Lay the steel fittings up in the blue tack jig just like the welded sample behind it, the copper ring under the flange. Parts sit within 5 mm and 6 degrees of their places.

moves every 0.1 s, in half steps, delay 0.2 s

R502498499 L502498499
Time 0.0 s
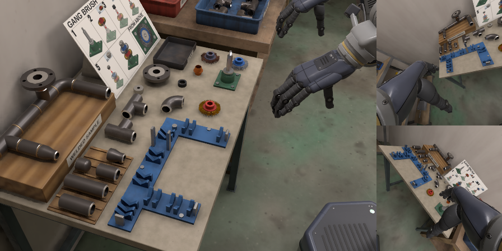C544 R583647499500600500400500494096t515488623i521606624m504606625r487607622l472604602e642663508 L562636408500600500600500506096t515512623i521394624m504394625r487393622l472396602e628650408

hold
Ri501500500r500489501l500498501
Ri502500500m501500500r500458494l502476507
Ri502500500m502500500r502437467l506446496
Rr503449447l507439468
Rr502476457l505461455
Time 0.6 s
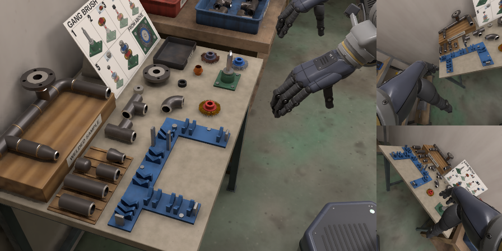C544 R583646499500600500400500494096t515488623i522605624m504606625r487577620l473589608e642663508 L562636408500600500600500506096t515512623i521394624m504394625r487393622l472396602e628650408

Rl501488464
Rr500500496l500500486
Rr500500498l501500497
Rr500500498l501500498
Rr500500498 Li501500500r500511501l500502501
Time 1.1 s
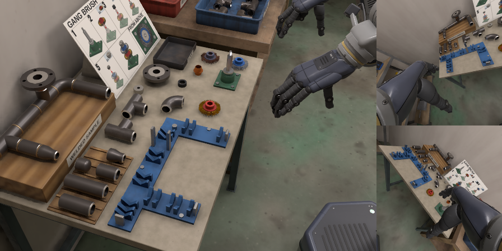C544 R583646499500600500400500494096t515488623i523606624m506606625r490539570l479538563e642663508 L562636408500600500600500506096t515512623i521394624m504394625r487393622l472396602e628650408

Rr500500498 Li502500500m501500500r500542494l502524507
Rr500500498l500501499 Li502500500m502500500r502563467l506554496
Lr503551448l507561468
Rr500501499l500501499 Ll505539455
Rr500501499 Ll501511465
Ll500499484
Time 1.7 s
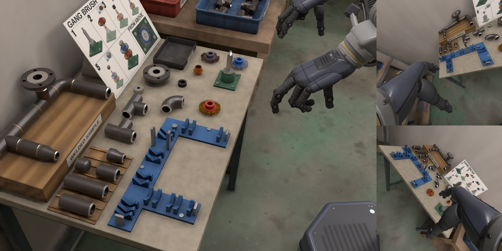C544 R583646499500600500400500494096t515488623i523606624m506606625r490539567l479539560e642663508 L562636408500600500600500506096t515512623i523394624m506394625r490460581l478459587e628650408

Lr500499495l500499494
Ll501500497 B502501499
B507503496
R502500499 L502500499r500500499 B514507492
B522511487
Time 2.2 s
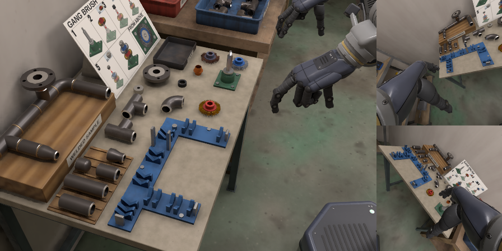C544 R583646499500600500400500494096t515488623i523606624m506606625r490540567l479539560e642663508 L562636408500600500600500506096t515512623i523394624m506394625r490460567l479461560e628650408

B529514483
B535516480
B541518477
B546521474
B550523471
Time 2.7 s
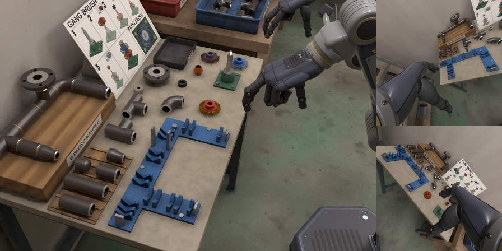C544 R572647498500600500400500500096t515488623i523606624m506606625r490540567l479539560e633663504 L545636408500600500600500500096t515512623i523394624m506394625r490460566l479461560e613650405

B553524469
B555524468
B557525467
B558526467
B557526467
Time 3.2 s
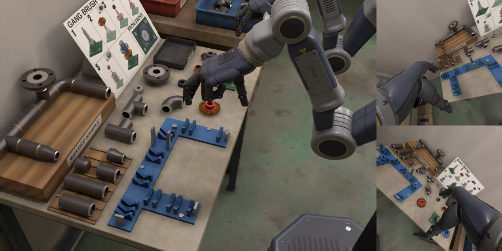C544 R550647498500600500401500511096t515488623i523606624m506606625r490540567l479539560e612663497 L513636412500600500599500488096t515512623i523394624m506394625r490460566l479461560e582650401

B555525468
B553524470
B550523471
B546521473
B541519476
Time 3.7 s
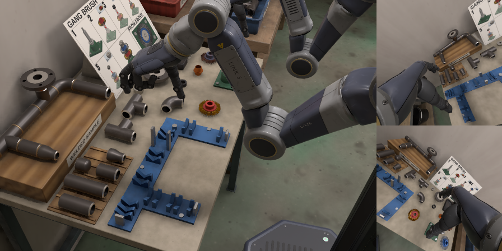C544 R527647500500600500403500523096t515488623i523606624m506606625r490540567l479539560e588663492 L480636419500600500597500477096t515512623i523394624m506394625r490460566l479461560e546650400

L504498500 B535516480
B529513483
B523511487
B516508491
B508504496
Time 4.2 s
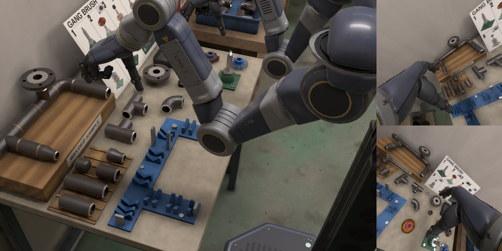C544 R512647504500600500405500531096t515488623i523606624m506606625r490540567l479539560e572663490 L459636427500600500595500469096t515512623i523394624m506394625r490460566l479461560e522650403

hold
hold
hold
hold
hold
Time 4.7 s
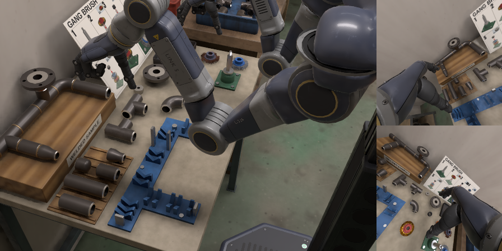C544 R511646504500600500405500532096t515488623i523606624m506606625r490540567l479539560e568663490 L457636428500600500595500468096t515512623i523394624m506394625r490460566l479461560e517650403

hold
hold
hold
hold
hold
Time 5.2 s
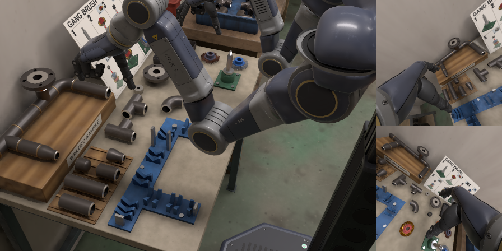C544 R510647504500600500405500532096t515488623i523606624m506606625r490540567l479539560e568663490 L456636428500600500595500468096t515512623i523394624m506394625r490460566l479461560e517650403

R502504499 L502504499
R501516497e498516501 L501516497e500516500
R501530497e497532502 L501532497e498532501
R502544499e502542499 L502544499e500544500
R502552499e510546492 L502550499e504548495
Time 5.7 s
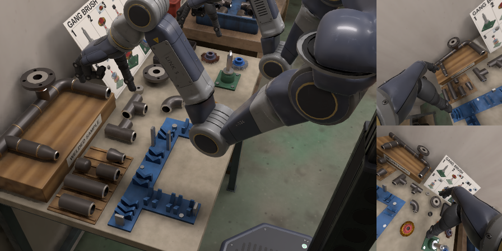C544 R510649504500600500405500532096t515488623i523606624m506606625r490540567l479539560e569665490 L456639428500600500595500468096t515512623i523394624m506394625r490460566l479461560e517651403

R502548499e506544494 L502548499e503546496
R503538498e498540501 L503540498e500540500
R502536499e497540502 L503538498e498538501
R502536499e495540503 L502536499e497538502
R501526497e487534510 L501526497e491530505
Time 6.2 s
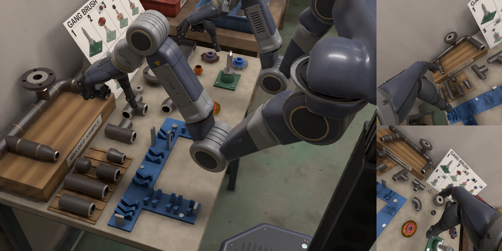C544 R510662504500600500405500532096t515488623i523606624m506606625r490540567l479539560e570677489 L456652428500600500595500468096t515512623i523394624m506394625r490460566l479461560e518664402

R501510497
L502500499
hold
L503500498
hold
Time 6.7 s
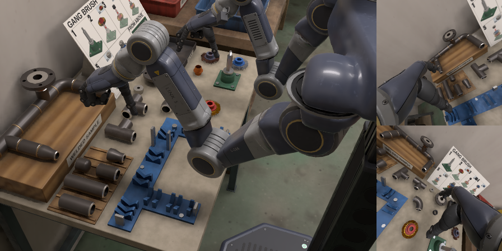C544 R510666504500600500405500532096t515488623i523606624m506606625r490540567l479539560e568683490 L456656428500600500595500468096t515512623i523394624m506394625r490460566l479461560e517670403

R499500498
R492506498 L498502497500504500500
R479510496t500501500i500498501 L495506491500510500500t500499500i500502501
R464518493t500502501i501499501m500498500 L491510484500518500500t500495502i500504502m500503501r500500499l500500499
R450526489t500503501i500497501m500496500 L488512479500524500500t500496501i500503501m500504500r500500499
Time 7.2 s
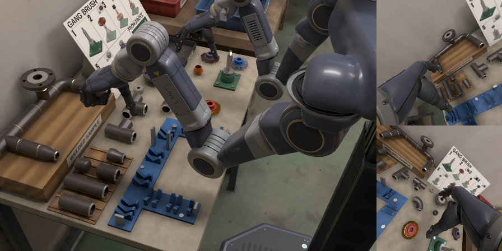C544 R509667504500600500405500532096t515488623i523606624m506606625r490540567l479539560e568683490 L456656427500600500594500466096t515512623i523394624m506394625r490460566l479461560e517670403

R439532488 L486516476500528500500t500494502i500505501m500504500
R430534489t500503501i500498500m500496500 L485518474501532502500t500490502i500506501m500506500r500500497l500499498
R425536489t500507502m500498500r500500499l500500499 L483518473501534502500t500497501i501497499m501500500r500500501l500500501
R425538489t500504500i501500499m500497500 L483518473500534500500t500492501i501496499m500503500r500500499l500500499
R425540489t500502500i500502499 L483518473502534499500t500503499i501494498r500500502l500500501
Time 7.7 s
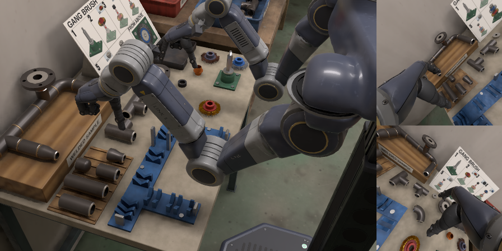C544 R492675502501600500405501532094t515492624i523599626m506601625r490540567l479539560e566683488 L452661422500600500582500443085t515503626i523406628m506400626r490460564l479461558e515671398

R424538487t500501499m501496500 L484518475502534499500t500501499i500498499m500504500
R423536486i500503498l500500501 L484518475500534500500i500498499
R428536485t500502500i501504498m500497500 L484518475500534500500t500498499i500502498m500504500
R438538487i501504498 L484518475500534500500t500494501i500496499r500500499
R450540489t500504501i500507498m500498500l501500500 L483518473501534502500t500484501i500502500m500508499r500500497l500500497
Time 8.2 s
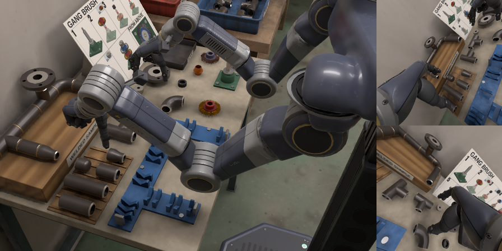C544 R471686498501600500405501532085t515497624i523595627m507597625r490540566l478539559e560680488 L447666415500600500559500420084t515503625i523405627m506403626r490460566l479461559e511670392

R467540493t500514501i500502500m500494500r500501498l501500498 L482516476501534502500t500498500i500500499m500502500r499500500l500500501
R482542496t500500499i500503498m500499500r500501500l501500500 L483518477500534500500i500506499m500503500r500500501
R493546499t500497499m500501500r500500501 L484518475500534500500t500504499i500496499m500502500l500500502
R500546500i500500499l500500501 L485518474500534500500t500491500i500500501m500508500r500500498l501500498
R502538499t500499500i500501500m500501500 L484518475500534500500t500498499i500503499m500502500r500500501l501500500
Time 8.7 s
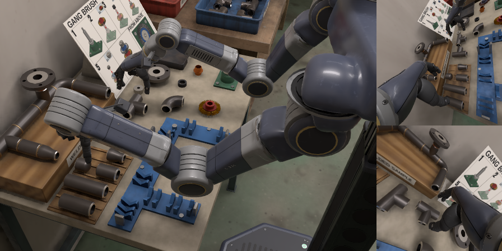C544 R461698496501600500405501532077t515503625i523597626m506593625r490540565l479539559e556679487 L441671408500600500530500405074t515497625i523407626m506409625r490460566l478461560e506667387

R502526499t500499500i500497500m500501500 L483518473500534500500t500498499i500509499m500502500r500500501
R503512498 L484518472501534502500i500507499r500500501l500500501
L484518472501534502500t500493500i500498500m500506499r500500499
R503498501 L484518475498534501500t501481499i500502501m500510499r500500497l500500498
L482518476498532501500t500497500i500502500m500501500r499500500l500501500
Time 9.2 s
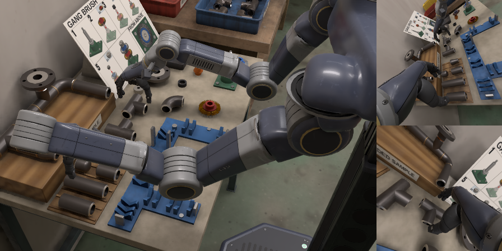C544 R461706496500600500405500532082t515499624i523595626m506595625r490540566l479539560e559681486 L436677401500600501498501400065t515493624i523412625m506414625r490460566l479461560e499661380

L484516479500528500500t500494499i500508499m500502500r500500499l500500499
L488512482500524500500t499508501m500497501r500500502l500500501
L490506487501518502500
L495502491501512502500
Lt500502500
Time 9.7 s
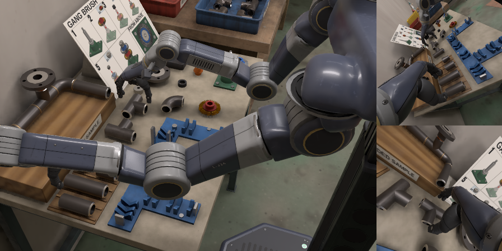C544 R460706496500600500405500532082t515499624i523595626m506595625r490540566l479539560e559681486 L431681395500600500471500404052t515485624i523418625m506419625r490460565l479461559e492652375

hold
hold
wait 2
L505498502
R503498501
hold
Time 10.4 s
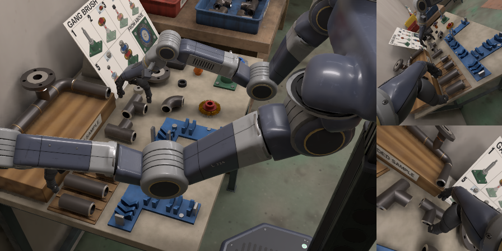C544 R461706496500600500405500532082t515499624i523595626m506595625r490540566l479539560e559681486 L430682394500600500468500405056t515488625i523418625m506418625r490460566l478461559e491650374

hold
hold
R502506499
R502514499
R503518498
R502522499
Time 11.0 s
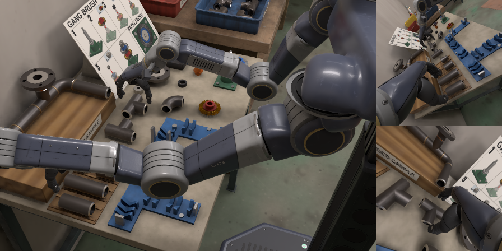C544 R461707496500600500405500532082t515499624i523595626m506596625r490540566l479539560e559681486 L431682394500600500468500405056t515488625i523418625m506418625r490460566l478461559e491650374

R502524499
R503524501
R503520501
R503516501
hold
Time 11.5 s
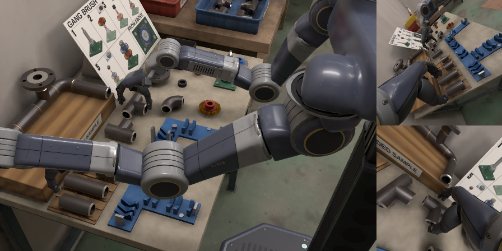C544 R461713496500600500405500532082t515499624i523595626m506596625r490540566l479539560e561682485 L431682394500600500468500405056t515488625i523418625m506418625r490460566l478461559e491650374

R502502499
Rt500504500i500497500m500496500
Rt500512500i500489500m500488500
R503498501t500512500i500489500m500488500
Rt500510500i500489500m500489500
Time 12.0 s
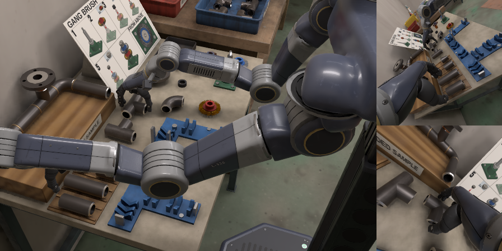C544 R461715496500600500405500532078t515501624i523593626m506593625r490540566l479539560e562682485 L431681394500600500468500405056t515488625i523418625m506418625r490460566l478461559e491650374

Rt500507500i500498500m500497499r500500499l500500499
Rt501520498i499492500m500491498r500500497l500500497
Rt502534494i499486499m499485497
Rt502533494i499484499m499484497r500500497
Rt502533493i499479498m499479496r500500497l501501498
Rt501522495i499478497m500478495l501501498
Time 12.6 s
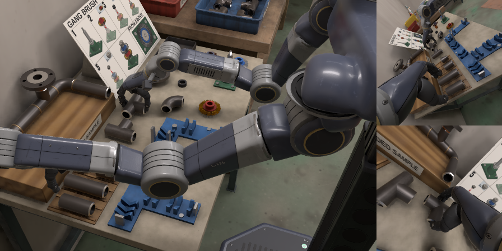C544 R461715496500600500405500532059t515512624i523586626m506586625r490540564l479539557e562682485 L431681394500600500468500405056t515488625i523418625m506418625r490460566l478461559e491650374

Rt500515498i499484498m500483497r500500497l501501498
Rt500510500i499486499m500486498r500500497l500500498
Rt500507500i499489499m500488498l500500498
Rt500505500i499491499m500490498r500501497l500500498
Rt500505500i500492499m500491498l500501498
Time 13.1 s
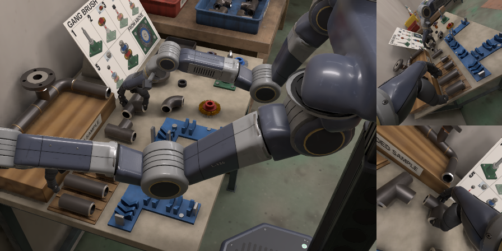C544 R460714496500600500405500532049t515520623i524584626m506584626r490540560l479540554e562682485 L431682394500600500468500405056t515488625i523418625m506418625r490460566l478461559e491650374

Rt500507500i499489499m500488498
Rt501518497i499483498m500483496r499502500
Rt502527494i498479497m499479495r499502500
R504492500t502528493r500502499
R506484499t502527494r500501499
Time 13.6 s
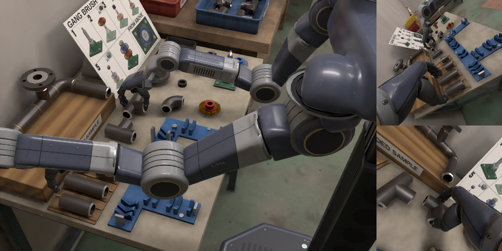C544 R460714496500600500405500532051t515518623i524583625m507583625r490542557l478541552e562682485 L431682394500600500468500405056t515488625i523418625m506418625r490460566l478461559e491650374

R504474500i499480497m500480494l500500499
R506474499t501513497i499484497m500485496
R506474499t500506499i500493499m500493500r500500499l500501499
R504478500t500498502i501498501m500499503
R501482502t500497502i501503502
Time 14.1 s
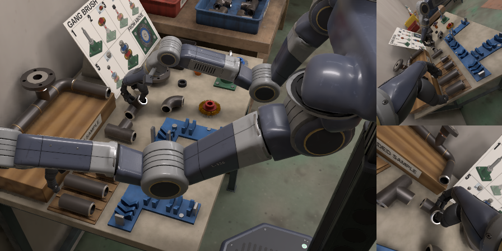C544 R461710496500600500405500532007t516541619i522563623m506562620r490543556l478541551e561682485 L431682395500600500468500405056t515488625i523418625m506418625r490460566l478461559e491650374

Rt500496502i501501501m500500501
Rt499485503i501506501m501507502r500497510l501497509
Rt499481503i501511501m501513502
Rt499484502
Rt499489501r500500502l500500502
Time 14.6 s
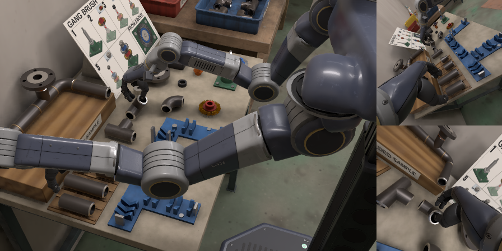C544 R461707496500600500405500532021t516530623i524566625m506566624r490540561l479540555e560681485 L431681394500600500468500405056t515488625i523418625m506418625r490460566l478461559e491650374

Rt500494500r500500501
hold
Rt500499500
Rt500498500i500503500m500503500
R506502499i500504500m500504500
R511506496t500500499
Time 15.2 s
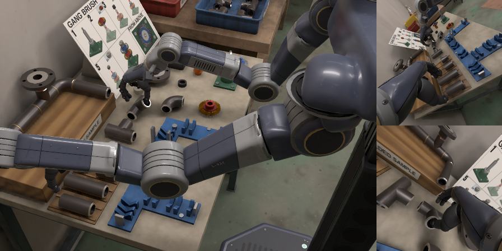C544 R461707496500600500405500532045t515515624i524575625m507575625r490540566l479539559e560681485 L431681394500600500468500405056t515488625i523418625m506418625r490460566l478461559e491650374

R516508496t500496500i500507500m500507500
R514510497t500499500i500503500m500502500
R512512498501498502500t500490500i500510500m500509500
R511514499t500496500i500502500m500502500
R511516499t500488500i500509500m499509500
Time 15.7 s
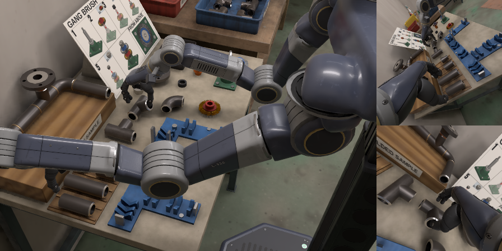C544 R464709495500600500405500532057t515511624i524582625m507582625r490540566l479539559e563683485 L431681394500600500468500405056t515488625i523418625m506418625r490460566l478461559e491650374

R509514500t499494500i499502500m499503500
R511510496t499487499i500510500m500511500
R513506495t499488498i500510500m500510500
R510502497t500490499
Rt500498500
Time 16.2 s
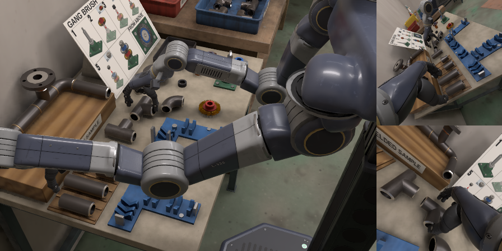C544 R466713494499600501405499531079t515497624i524591626m506591626r490540566l479539559e567684483 L431682394500600500468500405056t515488625i523418625m506418625r490460566l478461559e491650374

Rt500505502
hold
Rt500506501i500499500m500499500
R504488500500498500500t500505501m500498500
R504478500499496498500t500512502i499495501m500494500r500501498l500500498
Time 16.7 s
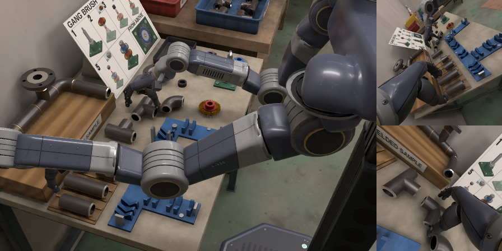C544 R467713494499600500405499531093t515492624i524600626m506599626r490540566l479539559e568685483 L431682394500600500468500405056t515488625i523418625m506418625r490460566l478461559e491650374

R503466501497492499500t501520502i499490502m500490500r500500497l501500497
R503460501500488500500t501520501i499490501m500490499r500500497
R502462499500484500500t501517501i500492501m500493500r500500497l501501497
R502474499499480498500t500507500i500496500m500495500r500500497
R504486500500474500500t499482497i501507498m500507500r500500502l500500503
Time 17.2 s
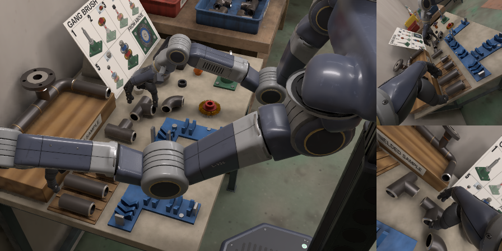C544 R467707494500600500403500526064t516511627i523590627m506590625r490540563l479539557e566684484 L431681394500600500468500405056t515488625i523418625m506418625r490460566l478461559e491650374

R506494499500468500500t499480497m500507500r500500505
R507498496498466501500t499485498m500505500r500500504
R508498498498466501500t500498499i500499500
R510500497500466500500t500504500i500498500m500498500
R510500497500464500500t500501500
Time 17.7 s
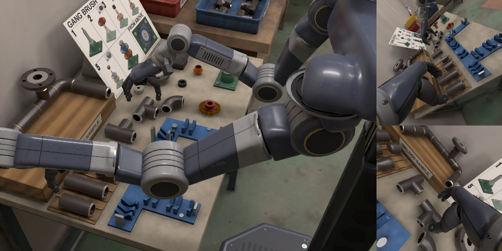C544 R468703493500600500400500500079t515500624i524594625m506593625r490540566l479539559e565683487 L431681394500600500468500405056t515488625i523418625m506418625r490460566l478461559e491650374

R508498498500464500500t500504500i500498500m500497500
R508496498500466500500t501512500i500494500m500494499r500501498l500500498
R508498498500466500500t500501500i500499500m500499500r500500501l500500501
R508498498500466500500t500509500i500494500m500495500r500500499l500500499
R507498496500466500500t500497500i500499500m500500501r500500501l500500501
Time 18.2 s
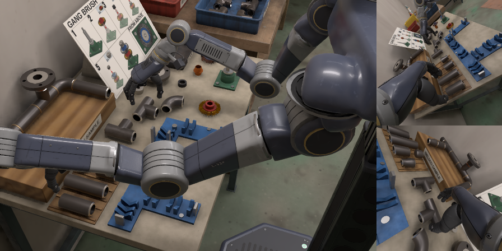C544 R470703492500600500405500467069t515506625i524590625m506589625r490540565l479539559e563681490 L431682395500600500468500405056t515488625i523418625m506418625r490460566l478461559e491650374

R507498496498466501500t500500499i500498500m500498500e486486524
R508498498498466501500t500497500i500499500
R509500500499464498500t500501500i500498500m500498500
R508498498500464500500t500504500m500498500
R507498496500466500500t500502500
